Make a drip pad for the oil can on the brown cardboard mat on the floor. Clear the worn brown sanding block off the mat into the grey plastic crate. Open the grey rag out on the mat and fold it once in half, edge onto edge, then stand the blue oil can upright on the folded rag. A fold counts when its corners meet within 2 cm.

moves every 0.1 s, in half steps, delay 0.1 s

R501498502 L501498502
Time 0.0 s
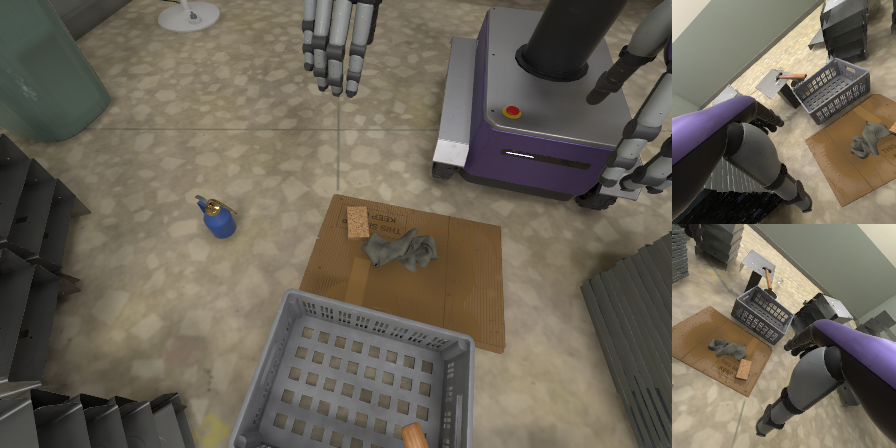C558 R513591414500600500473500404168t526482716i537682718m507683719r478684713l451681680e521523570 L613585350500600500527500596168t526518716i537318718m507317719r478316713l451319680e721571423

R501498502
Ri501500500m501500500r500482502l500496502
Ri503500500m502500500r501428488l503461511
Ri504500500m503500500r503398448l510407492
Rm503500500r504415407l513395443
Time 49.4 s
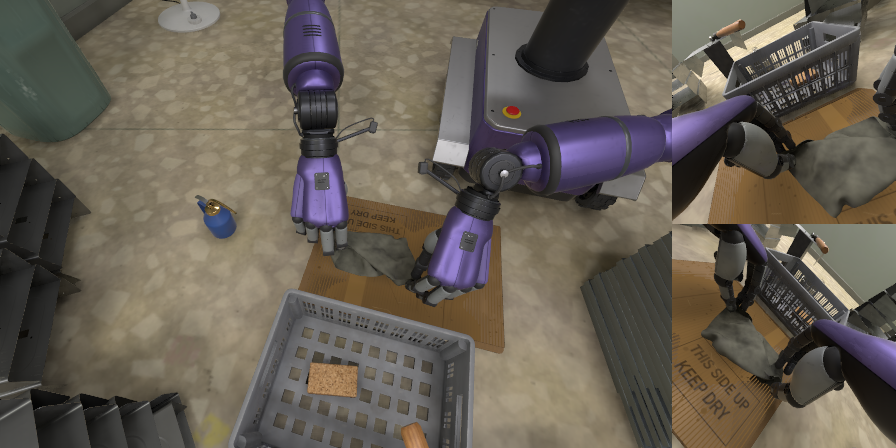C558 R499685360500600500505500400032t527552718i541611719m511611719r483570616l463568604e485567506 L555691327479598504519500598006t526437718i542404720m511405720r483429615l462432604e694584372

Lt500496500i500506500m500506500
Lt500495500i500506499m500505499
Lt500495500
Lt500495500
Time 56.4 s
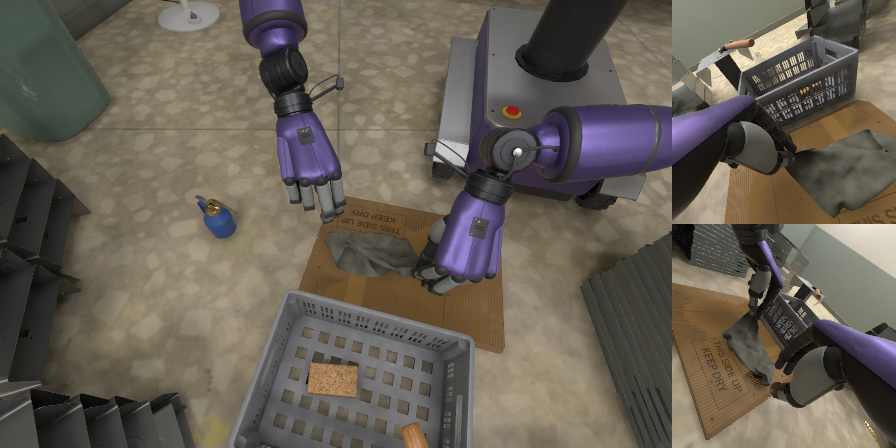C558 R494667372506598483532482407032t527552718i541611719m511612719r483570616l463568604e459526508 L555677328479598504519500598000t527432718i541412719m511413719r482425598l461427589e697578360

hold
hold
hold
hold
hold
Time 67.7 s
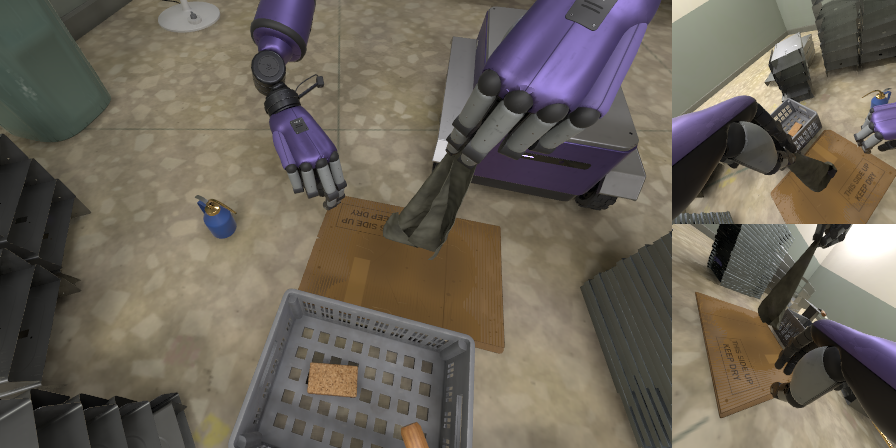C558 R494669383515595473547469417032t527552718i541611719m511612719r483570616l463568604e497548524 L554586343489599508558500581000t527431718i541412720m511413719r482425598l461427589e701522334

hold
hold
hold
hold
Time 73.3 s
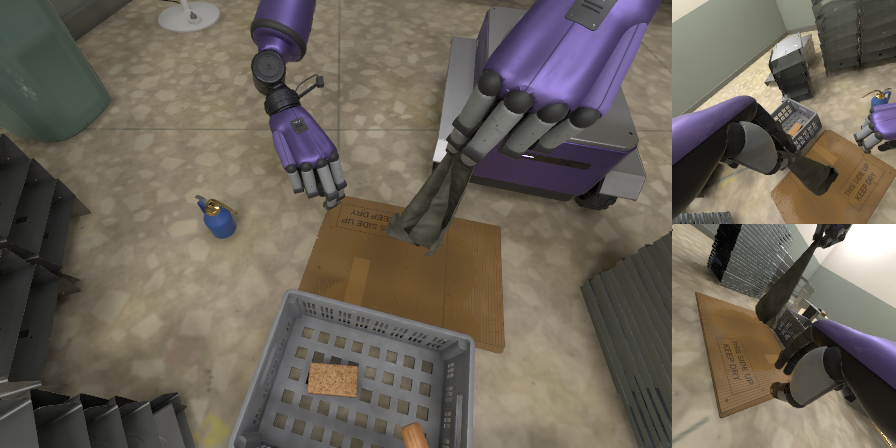C558 R494669383515595473547469417032t527552718i541611719m511612719r483570616l463568604e497548524 L554586343489599508558500581000t527431718i541412720m511413719r482425598l461427589e701522334

hold
hold
hold
hold
hold
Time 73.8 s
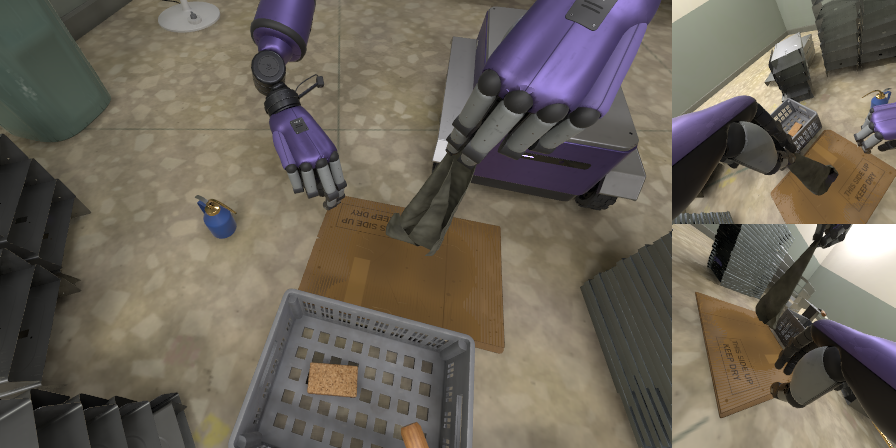C558 R494669383515595473547469417032t527552718i541611719m511612719r483570616l463568604e497548524 L554586343489599508558500581000t527431718i541412720m511413719r482425598l461427589e701522334

hold
hold
hold
hold
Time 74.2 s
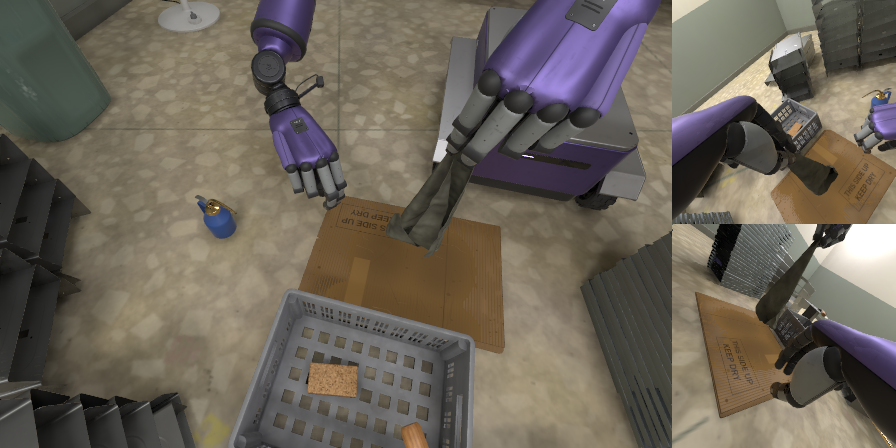C558 R494669383515595473547469417032t527552718i541611719m511612719r483570616l463568604e497548524 L554586343489599508558500581000t527431718i541412720m511413719r482425598l461427589e701522334

hold
hold
hold
hold
hold
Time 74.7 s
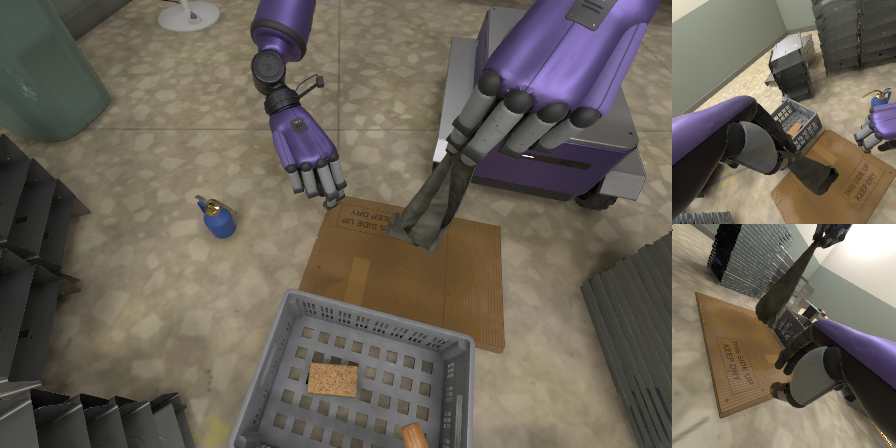C558 R494669383515595473547469417032t527552718i541611719m511612719r483570616l463568604e497548524 L554586343489599508558500581000t527431718i541412720m511413719r482425598l461427589e701522334

L490520506
L477544513497500499500
L469568522497498499500e468526534
L468578525e470530537
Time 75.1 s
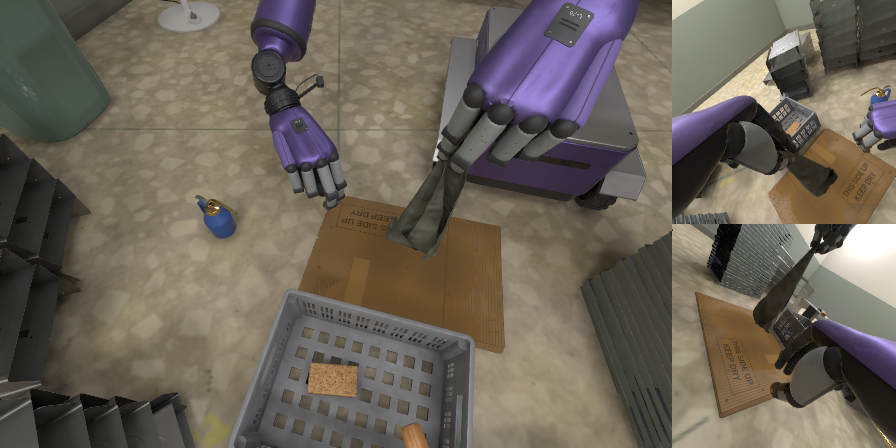C558 R494669383515595473547469417032t527552718i541611719m511612719r483570616l463568604e497548524 L551593344490599508558500581000t527431718i541412720m511413719r482425598l461427589e698524337

L484586520497498502500e486538536
L506590515494498501500e506546531
L532586508e530548520
L549580502495496503500e544544512
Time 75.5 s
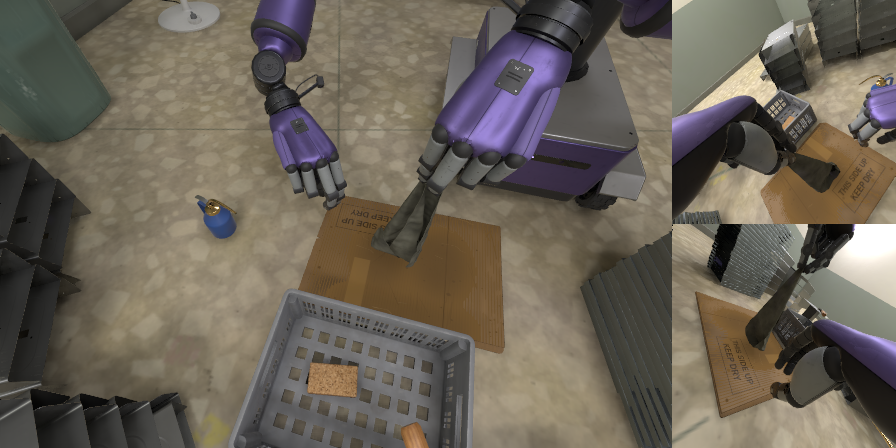C558 R494669383515595473547469417032t527552718i541611719m511612719r483570616l463568604e497548524 L549611347492600506557500582000t527431718i541412720m511413719r482425598l461427589e694530343

L560576496494496501500e558558522
L565576498496498500500e564570533
L567574497497498499500
L566572495497498499500
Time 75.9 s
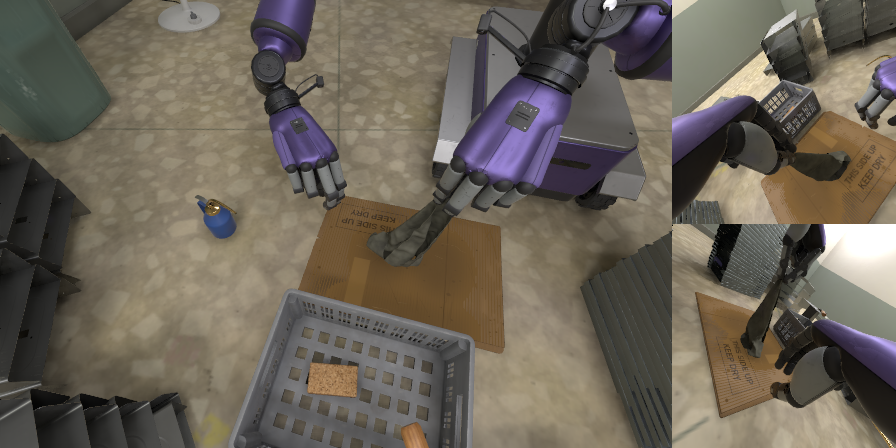C558 R494669383515595473547469417032t527552718i541611719m511612719r483570616l463568604e497548524 L561627346491600502556503583000t527431718i541412720m511413719r482425598l461427589e705541347

L563572494497498499500
L563572494496498497500e547526510
L564572496496498497500e543522508
L565570493496496497500e544522512
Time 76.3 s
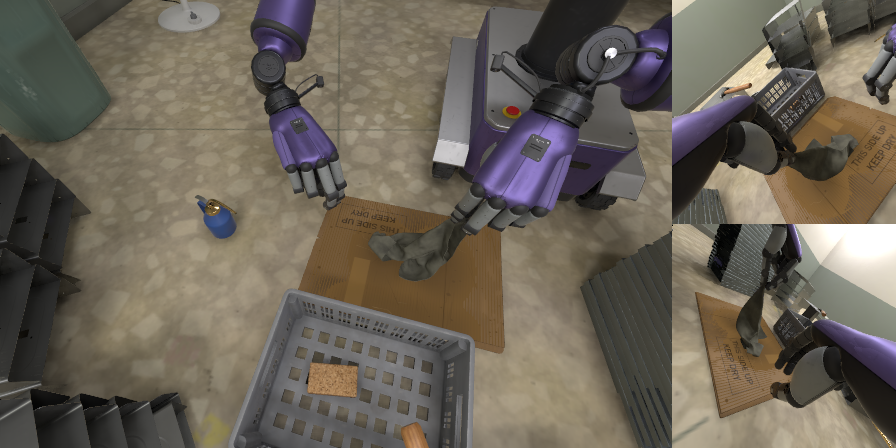C558 R494669383515595473547469417032t527552718i541611719m511612719r483570616l463568604e497548524 L575643345492600499555505584000t527431718i541412720m511413719r482425598l461427589e717549350

L566572495e545522514
L566572495498498497500e543522515
L565570493496498497500e539522517
L566570495496496497500e537522521
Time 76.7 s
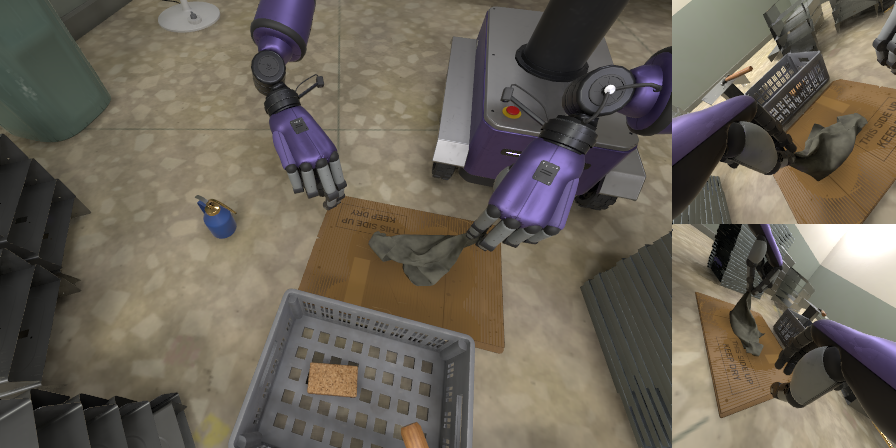C558 R494669383515595473547469417032t527552718i541611719m511612719r483570616l463568604e497548524 L589659343493600497553506584000t527431718i541412720m511413719r482425598l461427589e728553353

L565566493495496498500e538520518
L568564494e539518517
L571560492496498497500e543514515
L573556491e545510514
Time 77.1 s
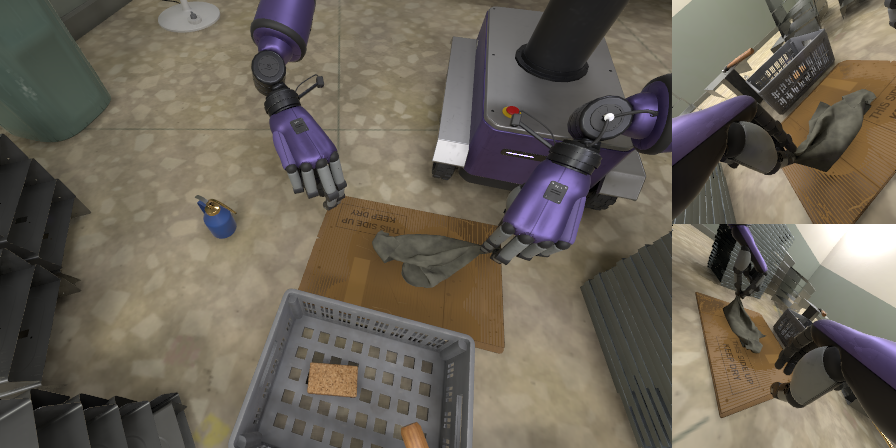C558 R494669383515595473547469417032t527552718i541611719m511612719r483570616l463568604e497548524 L603673342495600494552508585000t527431718i541412720m511413719r482425598l461427589e737557356

L567548492e541508512
L558538493497498499500e534506508
L545528495
L534522499
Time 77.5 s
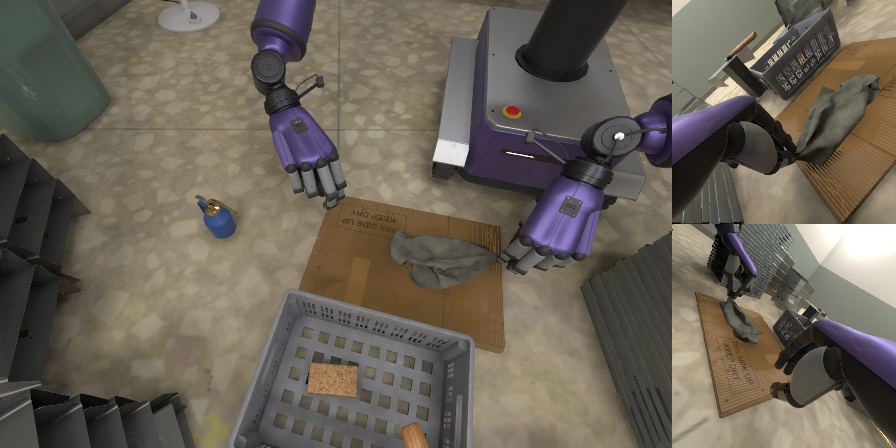C558 R494669383515595472547469417032t527552718i541611719m511612719r483570616l463568604e497548524 L617683340495600493551509586000t527431718i541412720m511413719r482425598l461427589e747559358

L519510496
hold
hold
hold
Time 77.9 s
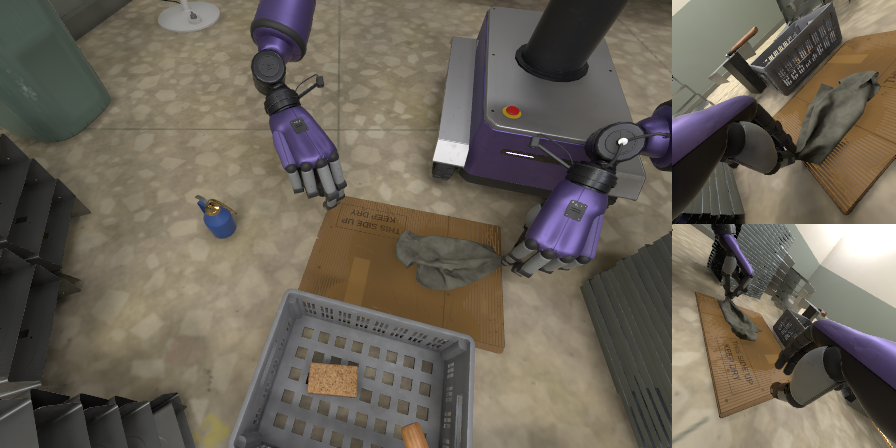C558 R494669383515595473547469417032t527552718i541611719m511612719r483570616l463568604e497548524 L620686339495600493551509586000t527431718i541412720m511413719r482425598l461427589e750560359

hold
L501498502
hold
hold
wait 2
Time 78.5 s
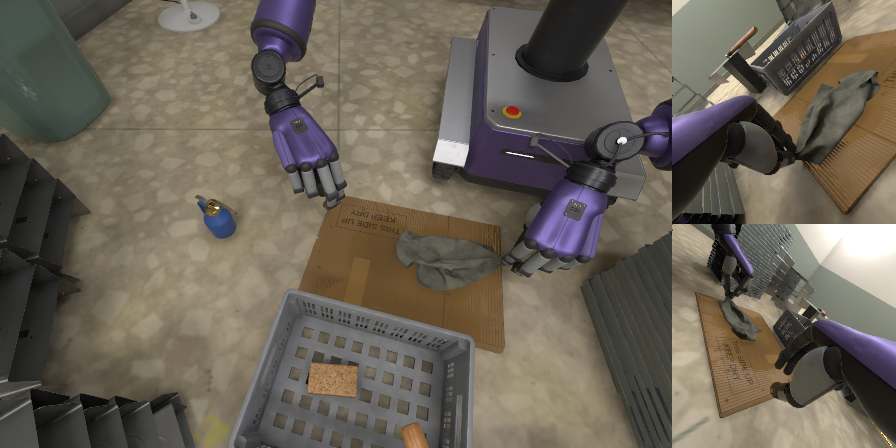C558 R494669383515595473547469417032t527552718i541611719m511612719r483570616l463568604e497548524 L620685340496600492551509586000t527431718i541412720m511413719r482425598l461427589e750560359

L500498500
hold
R504498495500504500500
R519496485503512498500
R535496472505520497500
R547494460505528497500
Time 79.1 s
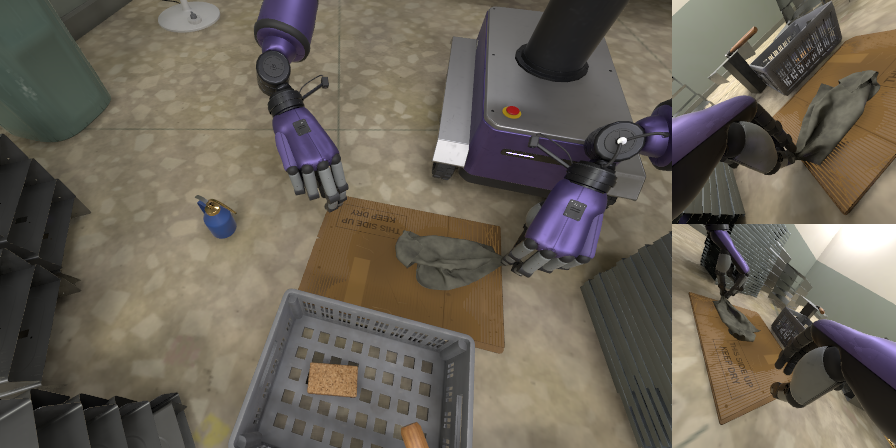C558 R497669380515595474541470414032t527552718i541611719m511612719r483570616l463568604e497548524 L620685340496600492551509586000t527431718i541412720m511413719r482425598l461427589e750560359

R548494459504530495500
R537492468501524497500
R525492479499516498500e482490485
R521492484499512498500e479490479
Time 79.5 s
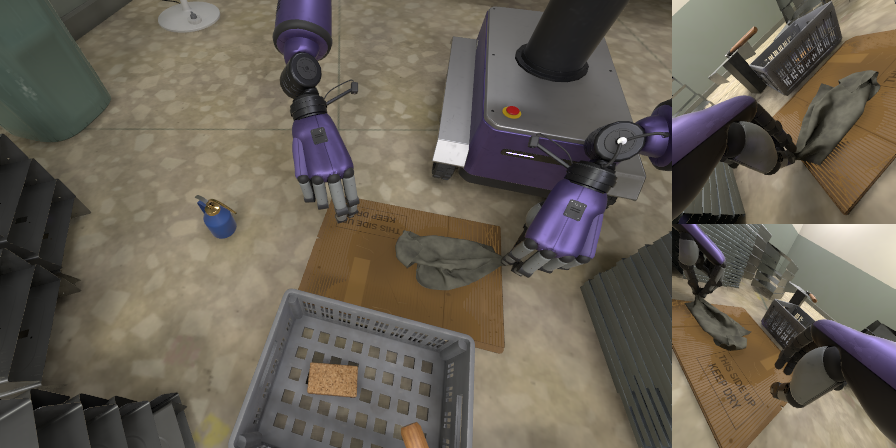C558 R505669373513596476523473406032t527552718i541611719m511612719r483570616l463568604e493546523 L620685339496600492551509586000t527431718i541412720m511413719r482425598l461427589e750560359

R520494482499510498500e483494477
R521496484500510500500e486500476
R524492482499510498500e508516486
R525490484501510497500e537536497
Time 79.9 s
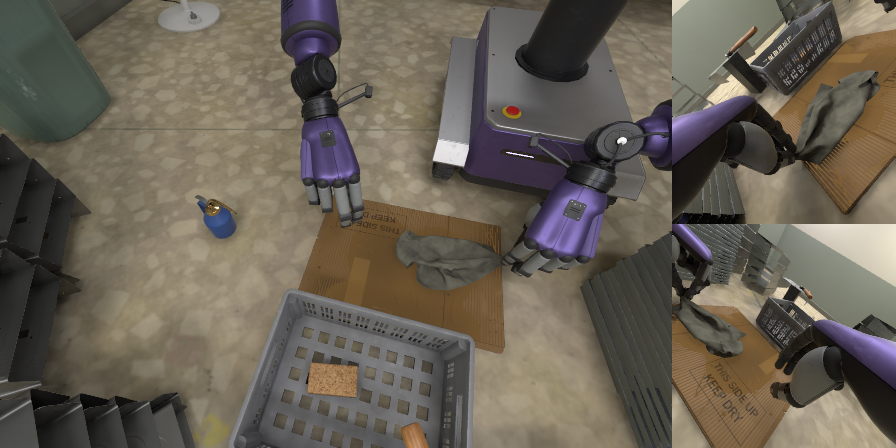C558 R509669369511596475514474405032t527552718i541611719m511612719r483570616l463568604e487542520 L620686340496600493551509586000t527431718i541412720m511413719r482425598l461427589e750560359

R525494484501512497500e558550505
R523496480501512497500e572558506
R521498484502512499500e578562505
R521496484502512499500e576558501
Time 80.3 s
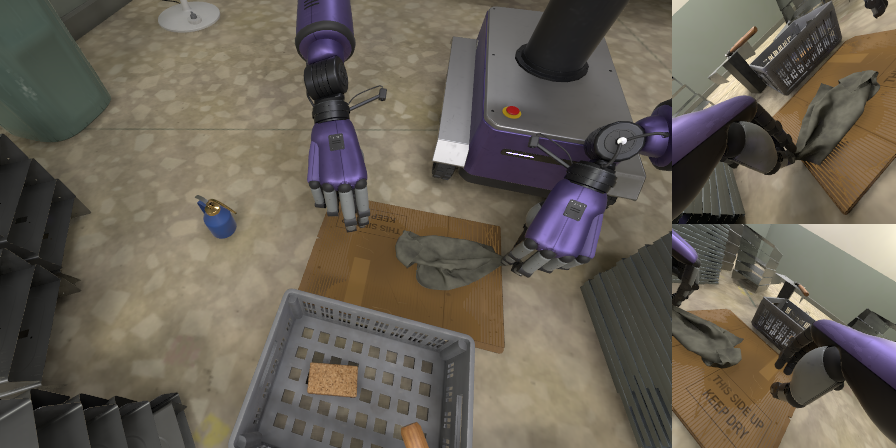C558 R514668365512596476505475403032t527552718i541611719m511612719r483570616l463568604e498550522 L620686340496600493551509586000t527431718i541412720m511413719r482425598l461427589e750559359

R525496479502516499500e592564497
R534496470502522499500e613572489
R539496467503524501500e624572481
R541496463504526500500e633570472
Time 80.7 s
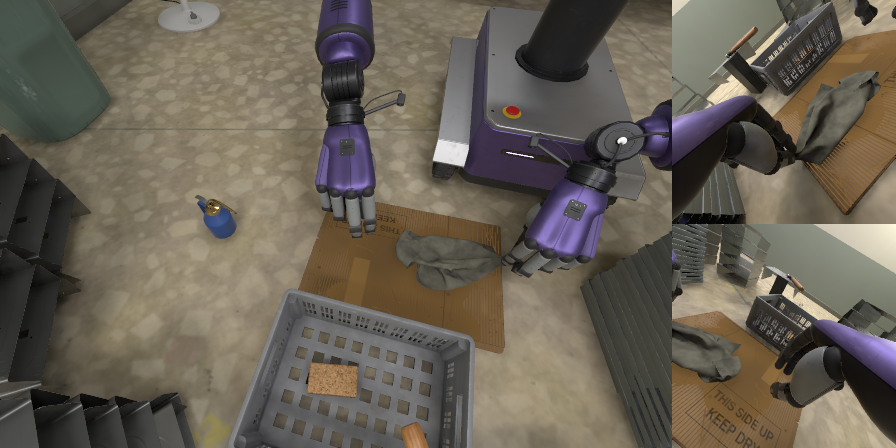C558 R520668360512597477491478403032t527552718i541611719m511612719r483570616l463568604e516562523 L620685339495600492551509586000t527431718i541412720m511413719r482425598l461427589e750560359

R543496462506530499500e636566461
R547496460506534499500e634558453
R547498460506536499500e631550447
R550500458506536499500e625542437
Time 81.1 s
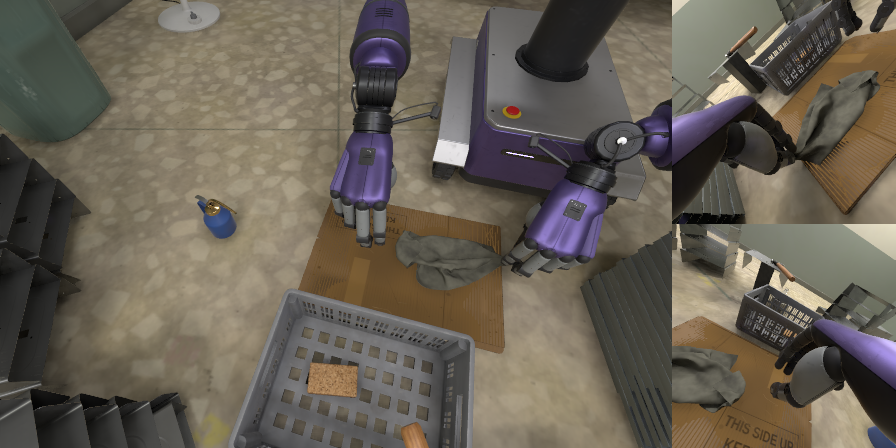C558 R528668352510597480468484407032t527552718i541611719m511612719r483570616l463568604e542574518 L620685340495600492551509586000t527431718i541412720m511413719r482425598l461427589e750560359

R561508452508536498500e621536426
R572514444508534498500e611528415
R580520442508534498500e592522410
R577524445508534498500e572514412
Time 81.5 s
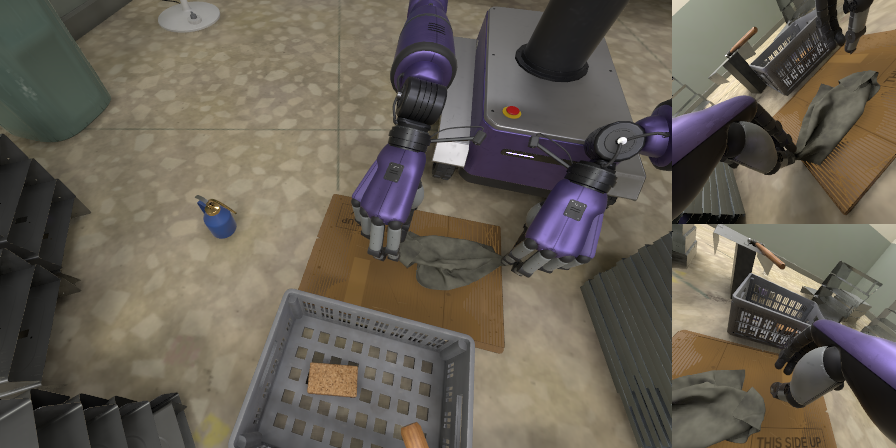C558 R541670342510598483443491418032t527552718i541611719m511612719r483570616l463568604e567582506 L620685339495600492551509586000t527431718i541412720m511413719r482425598l461427589e750559359

R569528452508534498500e555510414
R560524460506530499500e538506420
R550520467506524499500e522504428
R540516473505520497500e509502438
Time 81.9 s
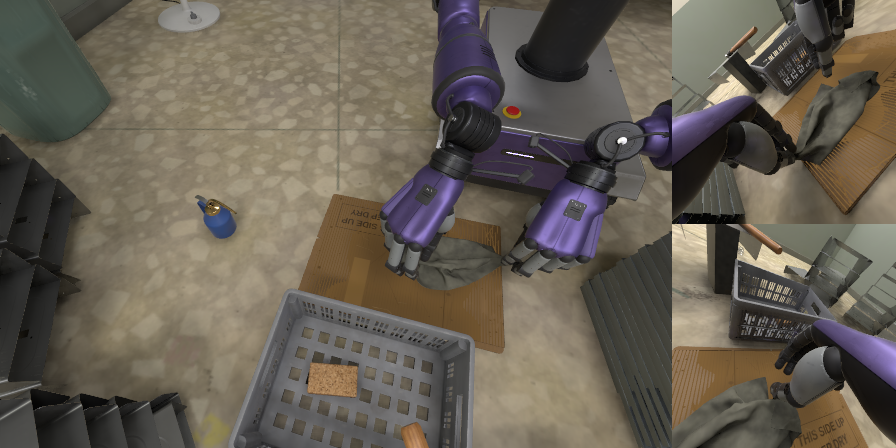C558 R554676334508599485424497435032t527552718i541611719m511612719r483570616l463568604e581584490 L620686340495600492551509586000t527431718i541412720m511413719r482425598l461427589e750560359

R532512480504514495500e502500446
R520508487503508498500e498500460
R512502493
hold
